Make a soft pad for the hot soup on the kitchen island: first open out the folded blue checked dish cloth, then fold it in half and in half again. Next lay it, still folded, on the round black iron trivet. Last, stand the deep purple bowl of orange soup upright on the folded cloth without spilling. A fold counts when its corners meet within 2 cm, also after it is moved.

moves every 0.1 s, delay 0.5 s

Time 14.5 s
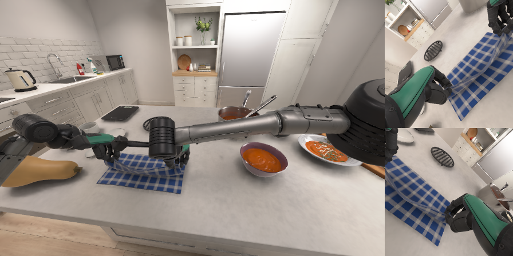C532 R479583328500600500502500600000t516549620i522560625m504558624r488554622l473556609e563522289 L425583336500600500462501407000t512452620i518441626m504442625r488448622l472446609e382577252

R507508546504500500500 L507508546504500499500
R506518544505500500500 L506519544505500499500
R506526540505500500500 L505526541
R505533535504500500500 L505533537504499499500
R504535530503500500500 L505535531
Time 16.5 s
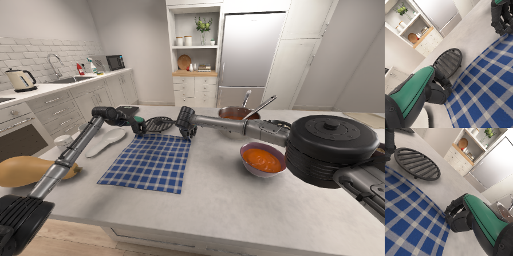C532 R486595379501599514501486599000t516549620i522560625m504559624r488554622l473556609e551538292 L432596387505599513463514408000t512452620i518441626m504442625r488448622l472446609e402577281

R501486506t499491501m500503500e497502500 L501485507t500509501i500495500l500494500
R501474506t500499500i500501500e496495500 L500473506t500501500i501500500m501500500r500498500
R499464489t500498500i500503500m500503500r500504500l500504500 L499463489t500502500i500498500m500497500r500496500l500495500
R496459468t500498500 L495459467t500502500
R493469448498500500500t500498500 L492470447499500500500
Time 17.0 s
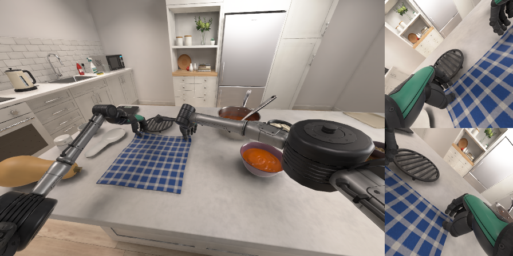C532 R486593380501599514501486599029t515525624i521569625m504569625r488568622l472569609e550541292 L432594388505599513463514408028t515474624i521431625m504432625r488433622l472431609e403576283

R491484437496500501500 L490484437497500501500
R491497433495500500500 L490498434495500501500
R491503433494500500500 L490503434494501501500
R491506433494500500500 L490506433494501502500
R492507433494500500500 L491506433494501502500e477502450
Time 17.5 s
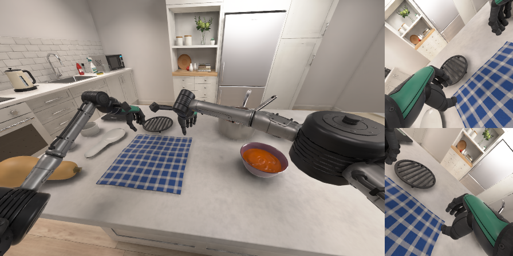C532 R485578371500599514501486599036t515521624i521572625m504572625r488573622l472574609e557534291 L430578379505599513463514408036t515478624i521428625m504428625r488427622l472425609e397573279

R492509433493500500500 L492509435494501502500e488510453
R492514438493501500500 L492514442494501501500
R495523458 L494523460495500501500
R498528480 L496527478
R500521495 L498520492
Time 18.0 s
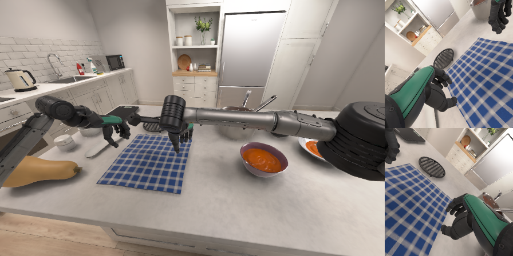C532 R481579337500600506501494600036t515521624i521573625m504573625r488573622l472574609e565532290 L425579345502600506463506407036t515479624i521428625m504428625r488427622l472425609e382575255

L500509498
hold
hold
hold
hold
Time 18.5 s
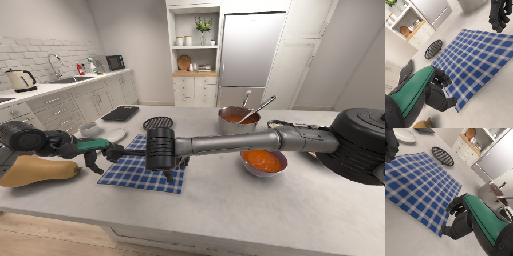C532 R479588319500600501502499600036t515521624i521573625m504573625r488573622l472574609e565535291 L422589327501600501463501407036t515479624i521428625m504428625r488427622l472425609e383584239

R500506500 L500505500
R499516499500499500500 L501514499
R499521499 L501520498
R500519499 L501518498
R500513499 L500512499
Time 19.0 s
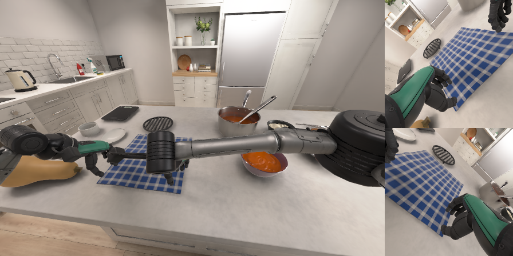C532 R479589319500600500502500600036t515521624i521573625m504573625r488573622l472574609e565536291 L422589327500600500463500407036t515479624i521428625m504428625r488427622l472425609e383584239

L501507500
R500501500 L500504500
R500501500 L500503500
R500502500 L500503500
Lm500500501
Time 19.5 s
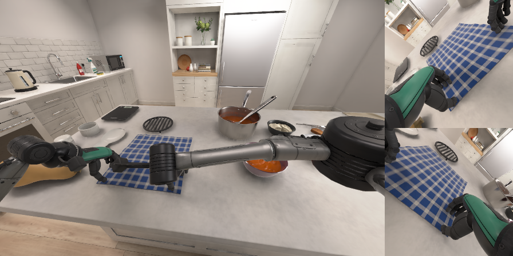C532 R479597319500600500501500600036t515521624i521573625m504573625r488573622l472574609e564539291 L422597327501600500463500407036t515479624i521428625m504428625r488427622l472425609e385586235

Ri500499500
hold
Li500499500
hold
Rt501500500
R500502501t501504500i500498500m500499500r500495500l500496500 Lt500496499i500501500m500501500r500505500l500505500
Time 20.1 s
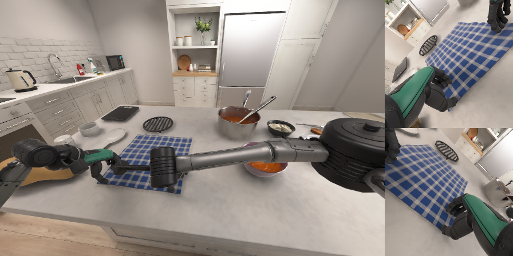C532 R478597319500600500501500600036t515521624i521572625m504573625r488573622l472574609e564539291 L422598327500600501463501407036t515479624i521428625m504428625r488427622l472425609e385587235

R500502502t501515497i500493499m500496499r500494500l500495500 L501502502t501485497i500507499m500504499r500506500l500506500
R500502503t502527492i500487497m500493498 L501502503t502474493i500513497m500507498
R500502503499500499500t503533487i499482495m500490497r500496500l501496500 L501502503t503468488i499518495m501510497r500503500l500503500
R500502503i499485496m500491498r500496500l501496500 L501502503t503476490i499515496m501509498r500504500l500504500
R500501503t502514494i499488497m500493499r500496500l500495500 L501501503i500512497m500507499r500505500l500505500
R501501503t502516493i500486496m500494499r500496500l500495500 L501501503t502484492i500513496m500506499r500504500l500505500
R501502504t502517492i500485495m500494499r500496500l500495500 L501502503t502482491i500514495m500507498r500504500l500504500
R501503504t502518491i500484495m500494499r500496500l500496500 L501502503t502481491i499515495m500507498r500504500l500504500
R500503504t502519490i499484494m500493498r500496500l500497500 L501502503i499516495
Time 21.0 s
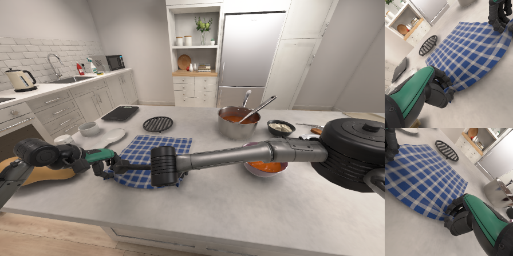C532 R478598320500600500501500600002t516545618i521561623m504564623r488566622l472568609e564539291 L423598328500600500463500407003t517455619i520439623m504437623r488434622l472432609e385587236

R500503504t503520490i499483494r500497500l500497500 L501503504t502480490m500507498r500502500l501502500
R500503505t503521490m501493498r500498500 L501503504i499517494r500502500l501502500
L501503504t502479489m501507497l500502500
R501503503t503522488i499482493m500492497r500498500l500498500 Lt503478489i500518493m501508497r500502500l500502500
Rt503523488i499481493m500492497r500498500 Lt503478489
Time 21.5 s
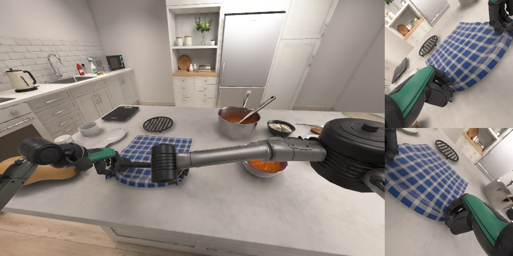C532 R479598321500600500501500600000t517545620i521560624m504559623r488559622l472561609e564539291 L423598329500600501463501407000t517455619i521439624m504441623r488441622l472439609e385586237

R501503502
Rm500492497r500499500l500499500 Lt502477488i499519493r500501500l500501500
R500503501t502524487i498481492m500491496r500498500l500499500 Lm500509497
Rl500498500 Ll500501500
Lr500501500l500501500
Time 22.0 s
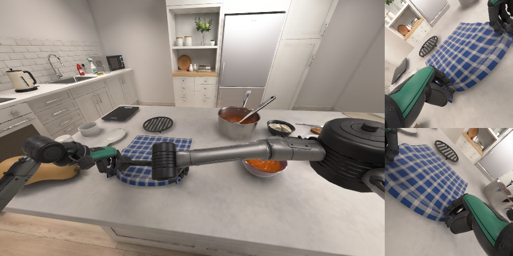C532 R478598323500600500501500600000t517545620i521560625m504558624r488556622l472558609e564539291 L424598331500600501463501407000t517455620i521439625m504442624r488444622l472442609e385586239

Rt502525487i497481492 Lt502476487i499520492m500509496l500501500
R500498503500500500500 L501499503r500501500
R501491508 L502491508l500501500
R503481516i498480492r500499500 L503481515500500500500r500501500
R505472522501500500500m501491496 L505472520501500500500t502475487m501509496
R506469525502500500500t503525486i499479491 L505468524502500500500
R506469527l500499500 L506468527i497521492r500501500l500501500
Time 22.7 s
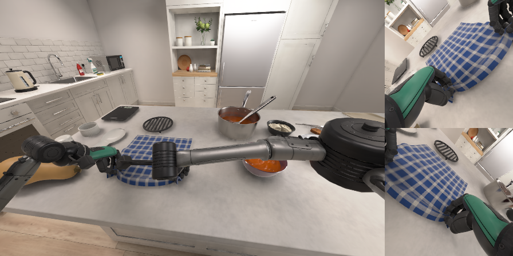C532 R478598323500600500501500600000t517545621i522559625m504557624r488553622l472555609e564539291 L424598331500600501463501407000t517455621i522440625m504443625r488446622l472444609e385586239

R505473529502500500500m501490496 L506472530502500499500m500510496
R506475533503500500500 L507475532502500499500
R507483535503500500500 L507483535503500499500t503474486i501522491r500501500l500501500
R507491538503500501500 L508491537503500499500i501522491m501510496
R507503538 L508503537503500499500
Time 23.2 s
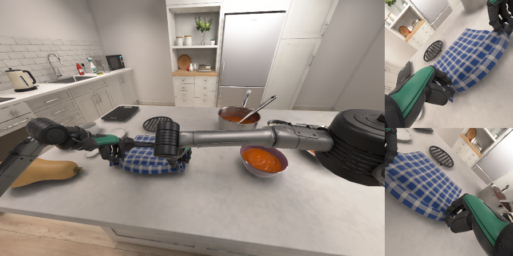C532 R480586332500600502501498600000t517546621i522559626m504557625r488552622l472555609e565533291 L426587339500600502462502407000t518455621i522439626m505443625r488447622l472445609e383578253

R507513537503500500500 L507512537503500499500r500501500l500501500
R507521533 L507521534
R506526530503500500500 L506527531502500499500i498523491
R505528525 L505528525
R504527519502500500500 L504527519502500500500t502474485
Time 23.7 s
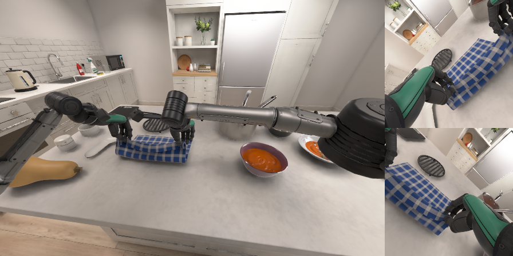C532 R484577350500600506501494600000t517546621i524559626m504557625r488552622l472554609e563531291 L430578357502600505462505408000t518455621i523440626m504445625r488448622l472446609e389574269

R503523513 L503523513502500500500t503473485m501509495
R502517509 L502518509i501524490r500501500
R502510506501500500500 L501511505
R500504502 Ll500501500
R500501500 L500501500501500500500i494522490m500510495
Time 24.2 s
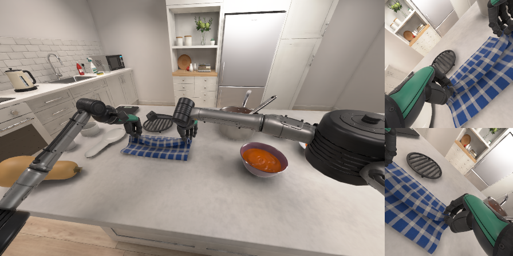C532 R487589366500600509501491600000t517546621i524559626m504557625r488552622l472554609e559538291 L433589373503600507462507408000t517455621i518440626m504445625r488449622l472447609e396577275

Lm500509496
Li491521491
Li489519492
hold
Li492521491r500501500
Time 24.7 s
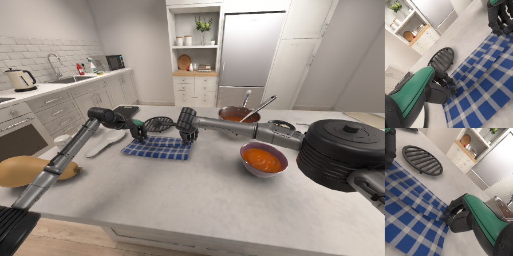C532 R487595369500600510501490600000t517546621i524559626m504557625r488552622l472554609e558540292 L434595376503600508462509408000t521454622i528441626m504446624r488450622l472448609e398579276

Li495523490m502508496
hold
hold
hold
hold
